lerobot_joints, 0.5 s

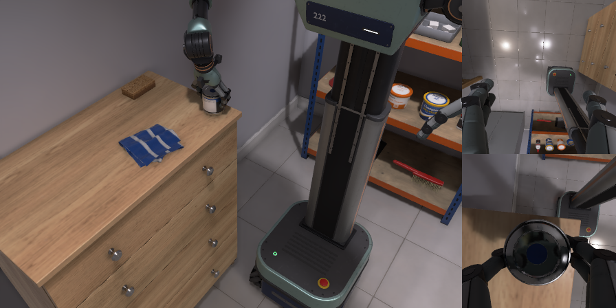R joints -37 67 130 56 -88 -62, 207 -377 53, -26 -4 -96, -16 99 0, 64, tips 0 -43 145, 12 38 147, -12 37 147. L joints -7 141 118 -45 61 -70, 410 361 377, 0 0 -100, 0 -100 0, 126, tips 0 75 145, 12 -74 147, -12 -74 147. Torso joints 900. Camera 1059 356 854, -58 -45 -68, -60 80 -1
{"right_j1.pos": -37.4, "right_j2.pos": 66.7, "right_j3.pos": 130.2, "right_j4.pos": 56.3, "right_j5.pos": -88.5, "right_j6.pos": -62.2, "right_grip.pos": 51, "right_thumb_x.pos": 0.0, "right_thumb_y.pos": -43.4, "right_thumb_z.pos": 145.4, "right_index_x.pos": 11.5, "right_index_y.pos": 38.0, "right_index_z.pos": 146.6, "right_middle_x.pos": -11.5, "right_middle_y.pos": 37.2, "right_middle_z.pos": 146.6, "left_j1.pos": -7.3, "left_j2.pos": 141.3, "left_j3.pos": 118.2, "left_j4.pos": -44.9, "left_j5.pos": 61.5, "left_j6.pos": -70.4, "left_grip.pos": 100, "left_thumb_x.pos": 0.0, "left_thumb_y.pos": 75.2, "left_thumb_z.pos": 145.4, "left_index_x.pos": 11.5, "left_index_y.pos": -74.1, "left_index_z.pos": 146.5, "left_middle_x.pos": -11.5, "left_middle_y.pos": -74.1, "left_middle_z.pos": 146.5, "t1.pos": 900.5}

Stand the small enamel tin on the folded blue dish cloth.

{"right_j1.pos": -20.2, "right_j2.pos": 66.4, "right_j3.pos": 122.3, "right_j4.pos": 68.6, "right_j5.pos": -97.5, "right_j6.pos": -51.6, "right_grip.pos": 39, "right_thumb_x.pos": 0.0, "right_thumb_y.pos": -24.3, "right_thumb_z.pos": 142.4, "right_index_x.pos": 11.5, "right_index_y.pos": 21.0, "right_index_z.pos": 143.5, "right_middle_x.pos": -11.5, "right_middle_y.pos": 20.2, "right_middle_z.pos": 143.6, "left_j1.pos": -7.1, "left_j2.pos": 141.0, "left_j3.pos": 118.3, "left_j4.pos": -45.2, "left_j5.pos": 61.6, "left_j6.pos": -70.2, "left_grip.pos": 100, "left_thumb_x.pos": 0.0, "left_thumb_y.pos": 75.2, "left_thumb_z.pos": 145.4, "left_index_x.pos": 11.5, "left_index_y.pos": -74.1, "left_index_z.pos": 146.5, "left_middle_x.pos": -11.5, "left_middle_y.pos": -74.1, "left_middle_z.pos": 146.5, "t1.pos": 900.6}
